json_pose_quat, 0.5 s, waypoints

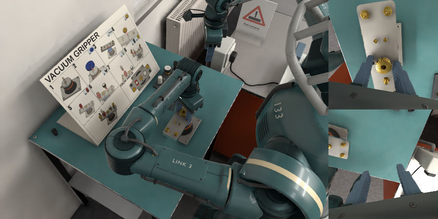R 416 -170 202, 0 0 -100, 57 -82 0, 50. L 377 26 97, 0 0 -100, 97 -25 0, 37. Base. Camera 121 498 892, 33 -46 -82, -81 -59 1
{"right": {"position": [0.416, -0.170, 0.202], "rotation": [0.002, 0.954, 0.300, 0.002], "gripper": 0.050}, "left": {"position": [0.377, 0.026, 0.097], "rotation": [0.001, -0.789, -0.614, -0.001], "gripper": 0.037}, "base": [0.000, 0.000, 0.000]}

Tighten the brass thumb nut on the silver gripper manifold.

{"right": {"position": [0.417, -0.170, 0.203], "rotation": [0.001, 0.954, 0.300, 0.002]}, "left": {"position": [0.377, 0.026, 0.098], "rotation": [0.004, -0.387, -0.922, -0.002]}, "base": [-0.001, 0.000, 0.000]}
